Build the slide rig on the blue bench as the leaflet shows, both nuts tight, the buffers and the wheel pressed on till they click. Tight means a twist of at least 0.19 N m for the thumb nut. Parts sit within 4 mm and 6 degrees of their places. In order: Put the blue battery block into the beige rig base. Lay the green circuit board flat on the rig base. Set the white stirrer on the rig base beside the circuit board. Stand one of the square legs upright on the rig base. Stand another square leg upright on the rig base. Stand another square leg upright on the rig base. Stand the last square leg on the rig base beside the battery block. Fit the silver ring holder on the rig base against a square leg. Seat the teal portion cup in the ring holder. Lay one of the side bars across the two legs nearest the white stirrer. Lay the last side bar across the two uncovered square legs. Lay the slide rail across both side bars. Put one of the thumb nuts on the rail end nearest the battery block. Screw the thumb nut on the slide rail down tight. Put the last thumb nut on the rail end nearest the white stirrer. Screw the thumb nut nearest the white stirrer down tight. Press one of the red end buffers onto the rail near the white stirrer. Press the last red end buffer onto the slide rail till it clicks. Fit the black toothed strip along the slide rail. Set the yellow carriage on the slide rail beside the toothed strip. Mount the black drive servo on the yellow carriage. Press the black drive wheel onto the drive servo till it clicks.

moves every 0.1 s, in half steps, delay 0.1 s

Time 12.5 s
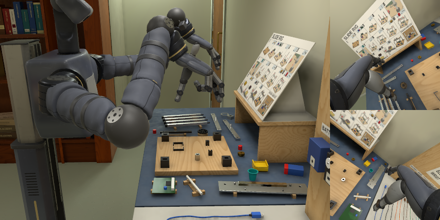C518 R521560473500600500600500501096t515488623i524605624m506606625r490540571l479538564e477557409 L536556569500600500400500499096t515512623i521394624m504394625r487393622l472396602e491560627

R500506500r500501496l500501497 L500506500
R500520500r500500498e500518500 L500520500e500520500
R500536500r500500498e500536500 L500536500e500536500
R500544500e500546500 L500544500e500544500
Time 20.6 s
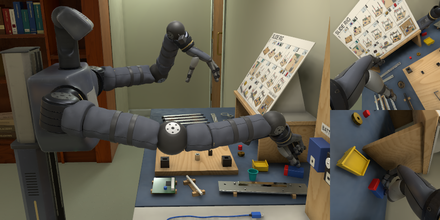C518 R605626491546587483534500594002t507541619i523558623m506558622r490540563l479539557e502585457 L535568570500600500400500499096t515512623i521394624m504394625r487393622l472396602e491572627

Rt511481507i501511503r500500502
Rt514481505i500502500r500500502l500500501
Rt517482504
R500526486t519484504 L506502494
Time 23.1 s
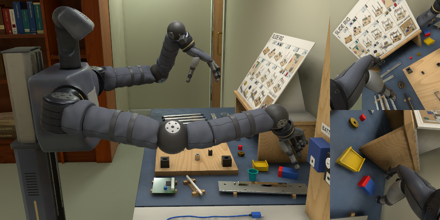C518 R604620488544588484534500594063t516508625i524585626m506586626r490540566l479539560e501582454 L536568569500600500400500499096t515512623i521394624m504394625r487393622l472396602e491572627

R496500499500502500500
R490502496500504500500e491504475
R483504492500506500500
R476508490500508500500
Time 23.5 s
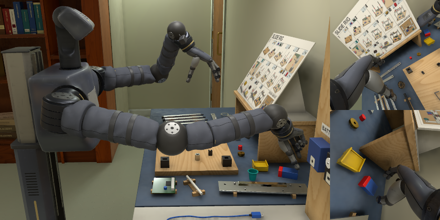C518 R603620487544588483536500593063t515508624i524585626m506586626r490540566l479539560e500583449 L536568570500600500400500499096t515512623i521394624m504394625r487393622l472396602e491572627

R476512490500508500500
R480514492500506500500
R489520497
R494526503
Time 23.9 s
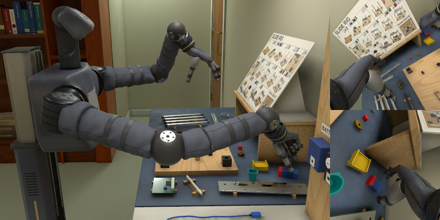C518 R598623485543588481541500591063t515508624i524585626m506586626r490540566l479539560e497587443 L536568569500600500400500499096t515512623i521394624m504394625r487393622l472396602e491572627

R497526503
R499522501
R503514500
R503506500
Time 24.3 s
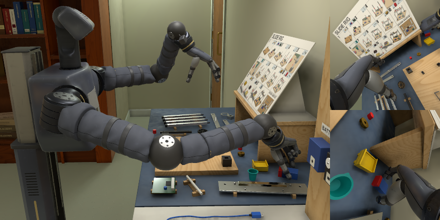C518 R598628486543588481540500591063t515508624i524585626m506586626r490540566l479539560e497589443 L536568569500600500400500499096t515512623i521394624m504394625r487393622l472396602e491572627

hold
hold
R500500500t500504500i500496500m500496500
Rt500512500i500489500m500488500
Rt500512500i500489500m500488500
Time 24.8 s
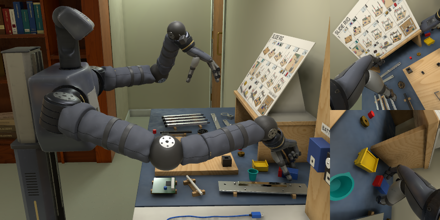C518 R598628486543588481540500591058t515510624i524583626m506583626r490540566l479539560e497589443 L536568569500600500400500499096t515512623i521394624m504394625r487393622l472396602e491572627

Rt500511500i500488500m500487500
Rt500509500i500494500m500494500
Rt500503500i500494500m500495500
Rt500499500i500498500m500498499
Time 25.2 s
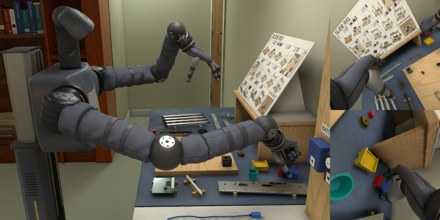C518 R598628486543588481540500591032t515523625i524570626m506570626r490540566l479539560e497589444 L536568569500600500400500499096t515512623i521394624m504394625r487393622l472396602e491572627

Rt501513497i499492498m500491497r500501498l500500499
Rt502527491i498487496m499487494r500500497l500500497
Rt503531489i498486495m499486494r500500497l501500497
Rt502527491i499487496m499487495r500500497l501501497
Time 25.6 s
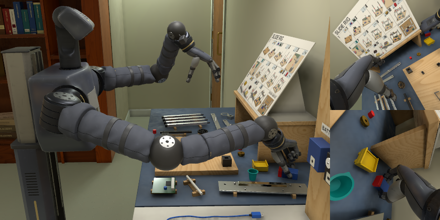C518 R598628486543588481540500591028t516524624i523568625m506567625r490540564l479539557e497589444 L536568569500600500400500499096t515512623i521394624m504394625r487393622l472396602e491572627

Ri499486496m500486495r500500497
Rt501525493m500487496r500500497l500500498
R499498501t501521494i499489497m500489496r500500497l500500498
R497484500t501519495i499490498m500490497l500500498
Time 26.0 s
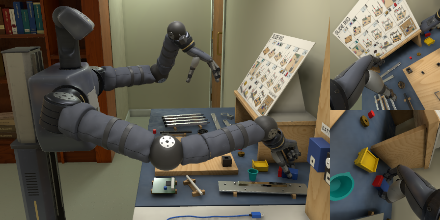C518 R598628486543588481540500591028t516524624i524568625m506567625r490540560l479540555e497589444 L536568569500600500400500499096t515512623i521394624m504394625r487393622l472396602e491572627

R493466499t501516496i499492498m500491497r500501497l500501498
R487444499500496500500t500514497m499492498l500501498
R480432497500492500500t500513497i499493499m499493498
R467434496500484500500r499501499l500501499
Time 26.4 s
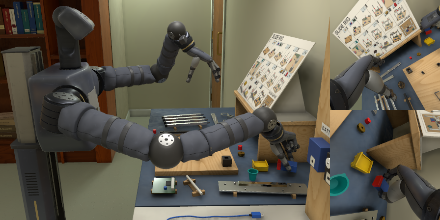C518 R596618485544588482538500593029t515523624i524567625m506567626r491541557l478541552e496585440 L536568570500600500400500499096t515512623i521394624m504394625r487393622l472396602e491572627

R458440498500476500500t501513497i499494499l500501499
R450446499501472501500r499501499e487482465
R449454504501470501500t501512497m500494498r500502499e487484468
R448470516500468500500t500511498
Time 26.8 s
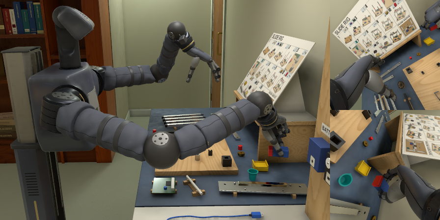C518 R586606486547588491519500598029t515523624i524568626m506567626r490542556l478542551e493582432 L536568569500600500400500499096t515512623i521394624m504394625r487393622l472396602e491572627

R447486526500466500500
R445492528500466503500t501514497
R445492522500468503500
R445492519501468501500
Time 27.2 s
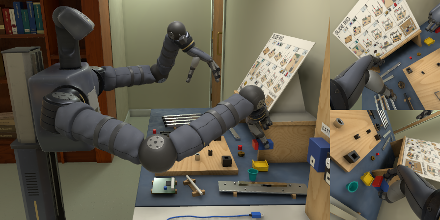C518 R574603492547588503494500600029t515523624i524568626m506567626r490543556l478542551e491584429 L536568570500600500400500499096t515512623i521394624m504394625r487393622l472396602e491572627

R445494519501466501500
R445492522500466500500
R447492526500468500500
R448494528499468501500
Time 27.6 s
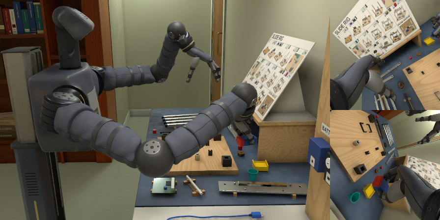C518 R562602497545588515469500595029t515523624i524568626m506567626r490543556l478542551e490585427 L536568569500600500400500499096t515512623i521394624m504394625r487393622l472396602e491572627

R449492526499466501500
R448490528501466501500e501496501
R447490526501468501500
R447490523500468500500
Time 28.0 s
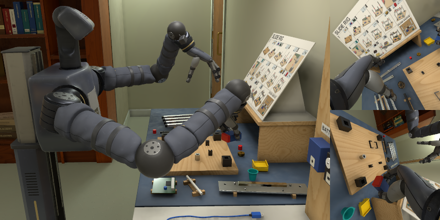C518 R550600503540588525447500585029t515523624i524568626m506567626r490543556l478542551e490585427 L536568569500600500400500499096t515512623i521394624m504394625r487393622l472396602e491572627

R448494525500466500500
R452500532500466503500
R455508537500468503500
R458512540500468500500
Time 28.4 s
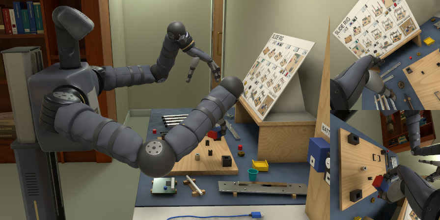C518 R539600510532588534427500569029t515523624i524568626m506567626r490543556l478542551e491587431 L536568569500600500400500499096t515512623i521394624m504394625r487393622l472396602e490572627

R461512537500468500500
R460512539500466500500
R458514540500466500500
R458514540499468501500
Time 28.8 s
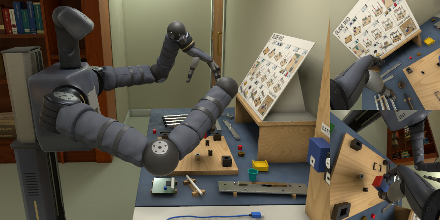C518 R530603519523588542412500548029t515523624i524568626m506567626r490543556l478542551e494589437 L536568569500600500400500499096t515512623i521394624m504394625r487393622l472396602e491572627

R458512540499468501500
R458512540500468500500e513502532
R458512540500468500500
R460510539500468500500
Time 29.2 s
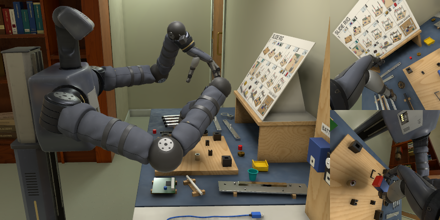C518 R520606528512588545403500525029t515523624i524568626m506567626r490543556l478542551e497590445 L536568569500600500400500499096t515512623i521394624m504394625r487393622l472396602e491572627

R462512539501468501500
R462520536501470501500
R464526532500476500500
R472536523500486500500
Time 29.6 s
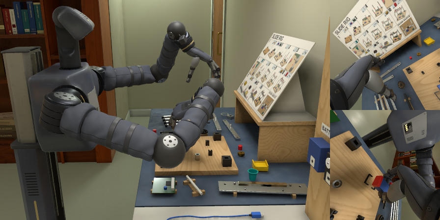C518 R511610536502588547400500504029t515523624i524568626m506567626r490543556l478542551e499593453 L536568570500600500400500499096t515512623i521394624m504394625r487393622l472396602e491572627

R483542514
R492536509
R497524506
R499514504
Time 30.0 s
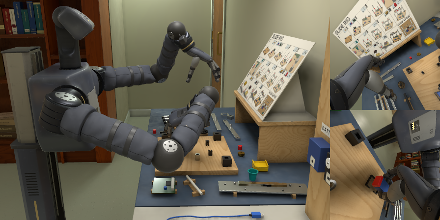C518 R509618538501588548400500501029t515523624i524568626m506567626r490543556l478542551e497597454 L536568569500600500400500499096t515512623i521394624m504394625r487393622l472396602e491572627

hold
hold
hold
R500504500499498499500
R499512501
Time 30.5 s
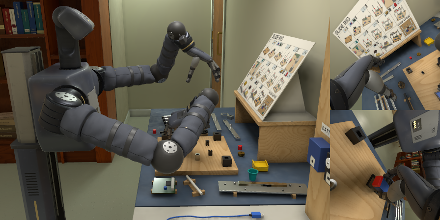C518 R509619538501588547400500501029t515523624i524568626m506567626r490543556l478542551e497597454 L536568569500600500400500499096t515512623i521394624m504394625r487393622l472396602e491572627

R497514503500496500500
R497512500
R499508499500498500500
hold
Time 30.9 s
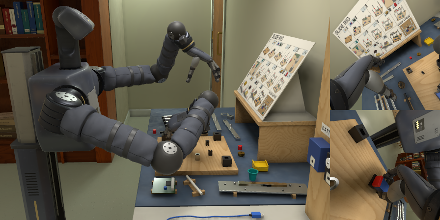C518 R509622538500588547400500499029t515523624i524568626m506567626r490543556l478542551e497599455 L536568569500600500400500499096t515512623i521394624m504394625r487393622l472396602e491572627

hold
R500502500
R500506500
R499508501
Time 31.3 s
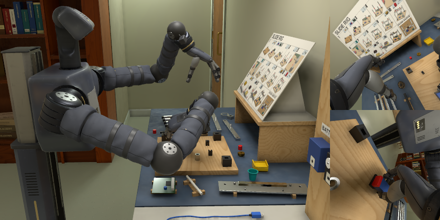C518 R509622538500588547400500499029t515523624i524567626m506567625r490543556l478542551e497599455 L536568569500600500400500499096t515512623i521394624m504394625r487393622l472396602e491572627

R500510503e501498499
R500510503e501498499
R501512501i499493498e499502501
R501512501t501515496m500493498
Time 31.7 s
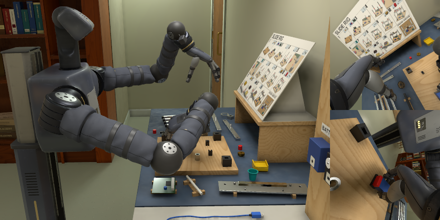C518 R509623539500588547400500499029t515523624i523567626m506567625r490543556l478542551e497599454 L536568569500600500400500499096t515512623i521394624m504394625r487393622l472396602e491572627

R500514503t502516496i499492498
Rt502518496i499491498m500492498
Rt503521495i499490497m499491497
Rm499490497
hold
R500508500t503519496m500492498
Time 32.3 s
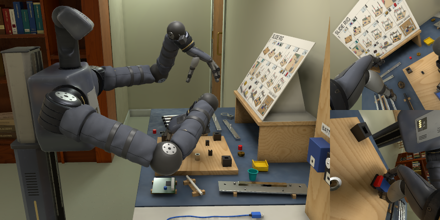C518 R509623539500588547400500499029t515523624i523567625m506567625r490543556l478542551e497599455 L536568569500600500400500499096t515512623i521394624m504394625r487393622l472396602e490572627

Rt503516497i500492498m500493498
R501506501t502511498i500495499m500495499
R501504501t501504499i500498499m500498499
Rt500499500i499500500m500501500
R501502501t500498500i499502500m500502500
R500500500t500497500i500503500m500503500
Rt500496500i500504500m500504500
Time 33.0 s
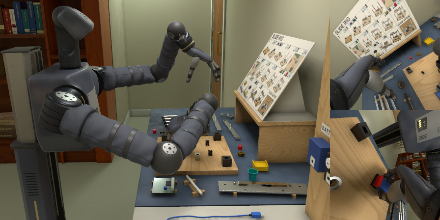C518 R509624539500588547400500499033t515521624i523569625m506569626r490543556l478542551e497599455 L536568570500600500400500499096t515512623i521394624m504394625r487393622l472396602e490572627

Rt500492500i500510500m500511500r500499502l500499501
Rt500494500i500509500r500498506l501498505
Rr500499504l500499504
Rr500497504l501498504
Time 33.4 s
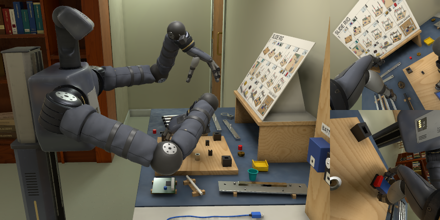C518 R509623539500588547400500499050t515514624i523579625m506580626r490541560l478540554e497599455 L536568569500600500400500499096t515512623i521394624m504394625r487393622l472396602e490572627

R500498500t500499500i500502500m500501500r500498504l501498503
R500488500l501499503
R500474503t500497500i500503500m500503500
R500464503500502500500r500501502
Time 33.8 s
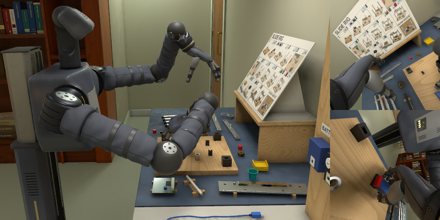C518 R509622539500588547400500499053t515513624i523581625m506581626r490539564l479539558e497598455 L536568569500600500400500499096t515512623i521394624m504394625r487393622l472396602e491572627

R500456497499504501500t500497500i500503500m500503500l500500501
R497454486497510500500
R498456476494518500500t500498500m500502500
R500462472494518500500
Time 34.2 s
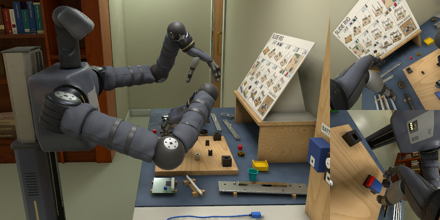C518 R509612537502589545400500505060t515510624i523584625m506584626r490540566l479539559e498594452 L536568570500600500400500499096t515512623i521394624m504394625r487393622l472396602e490572627

R498466476496516501500i500501500
R498476482496512501500
R498484487497508500500e500486483
hold
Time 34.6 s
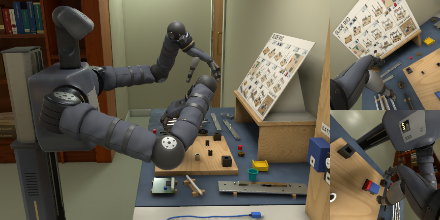C518 R509606532507591542401500516062t515509624i523585625m506585625r490540566l479539559e498590448 L536568569500600500400500499096t515512623i521394624m504394625r487393622l472396602e491572627

hold
R500500500
hold
Rt500504500i500496500m500496500
R500504506496502501500t501509500m500496499
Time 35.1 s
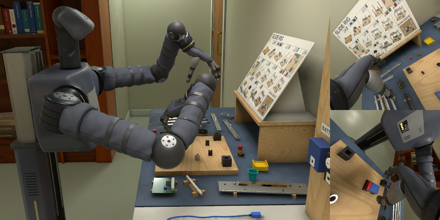C518 R509605532507591542401500516061t515509624i523585625m506585626r490540566l479539559e498590447 L536568570500600500400500499096t515512623i521394624m504394625r487393622l472396602e491572627

R500510514490504502500t500503500m500497500
R502514524483504503500t500504500i500495500m500495500
R502514530479506505500t500508500i500491500m500491500
R500516531479508505500t500511500i500488500m500488500
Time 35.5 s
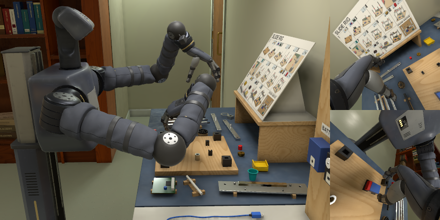C518 R509608535506594533402500519049t515515624i523579625m506579625r490540566l479539559e500588454 L536568569500600500400500499096t515512623i521394624m504394625r487393622l472396602e491572627

R499518530479508505500t500510500i500488500m500488500e512476537
R499520524483506503500t500510500i500488500m500488500e512466525
R500524520487504502500t500503500i500495500m500495500e507472515
R500526511t500503500i500495500m500495500e504490510
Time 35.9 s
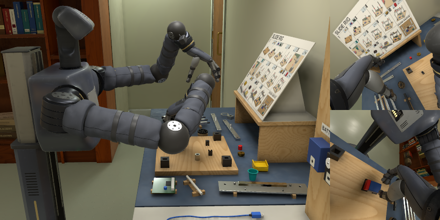C518 R509612540505598518403500524020t515528624i523564625m506564625r490540566l479539559e502583460 L536568570500600500400500499096t515512623i521394624m504394625r487393622l472396602e491572627

R500522506t500504500i500495500m500495500
R500518503m500495500
R500512500t500505500i500495500m500495500
R500506500t500505500i500495500m500495500
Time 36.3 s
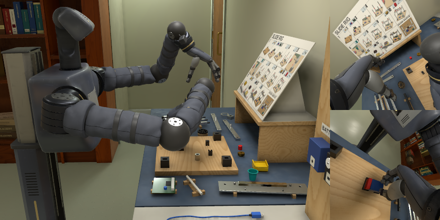C518 R509617542505598517403500525011t515532624i523558625m506558625r490540566l479539559e502584461 L536568569500600500400500499096t515512623i521394624m504394625r487393622l472396602e491572627

Rt500505500i500495500m500495500
Rt500505500i500494500m500495500
Rt500505500
Rt500505500
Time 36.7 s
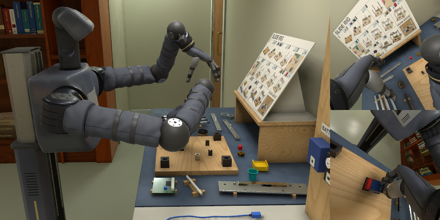C518 R509617542504598517403500525000t515538625i524552626m506552626r490540566l479539559e502584461 L536568569500600500400500499096t515512623i521394624m504394625r487393622l472396602e491572627

Rt500503499i500497499m500497499
R501506499t501514495i498492497m499493496r500500498l500501499
R501508499t502523490i497488495m499489494r500500497l500500498
R501510499t505537478i494481490m498483488r500500497l501500497
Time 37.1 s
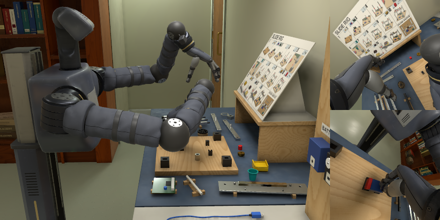C518 R509617542504598517403500524000t515542624i524549625m506549625r490540565l479539559e502584461 L536568569500600500400500499096t515512623i521394624m504394625r487393622l472396602e491572627

R503512497t505533481i495484491m497485490r500500497l501500497
Rt504533480m497485490r500500497
R504514496t505533480i494483491m498484490r500500497l500500498
R503514494r500500497l500500498
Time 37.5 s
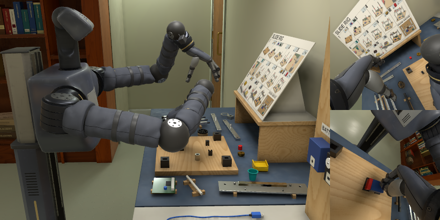C518 R509617541504598517403500524000t515546622i523549625m506548624r490540561l479539555e502584460 L536568569500600500400500499096t515512623i521394624m504394625r487393622l472396602e491572627

R503518494l500501498
Rr500501498l500501498
R506520494i494485492r500501498
R506522494l500501499
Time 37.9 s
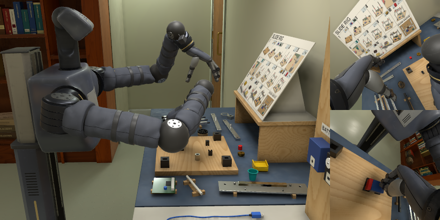C518 R508617541505598518403500524000t515546622i524546624m506547624r490541558l479540552e502585460 L535568570500600500400500499096t515512623i521394624m504394625r487393622l472396602e491572627

R504522496r499501499l500501499
Rl500501499
R506522497r500501499l500501499
Rr500501499
R506520497t506531481i495486492m499485490
R504512496t504523488i496491495m499490494r500500501l500499501
R506498494499502501500t502506497i499501499m500501499r500499506l500499503
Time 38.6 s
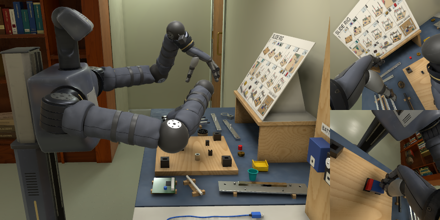C518 R508618541505598518403500524000t514546622i523546624m505547624r490542556l478542551e502585460 L535568569500600500400500499096t515512623i521394624m504394625r487393622l472396602e491572627

R504478493500504500500t501488502i502512502m500513502l501497506
R500460489500508500500t500492502i502506500m500507501r500499504l501498507
R495454473500518500500t500484502i501512500m500513501r500498504
R495464459500526500500t500494501i500504500m500504500e489482442
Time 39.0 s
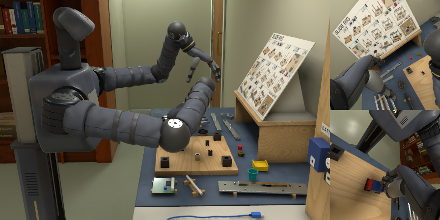C518 R509612538505599517404500529004t515538624i524557625m506557625r490541562l479539558e502582455 L536568570500600500400500499096t515512623i521394624m504394625r487393622l472396602e491572627

R498472456500526500500t500489500i500510500m500510500r500500502l500500501
R499478463500522500500t500496500i500503500m500503500r500501501
R498486473500516500500t500489500i500510500m500510500r500501501
R498490484500510500500t500491500i500509500m500509500
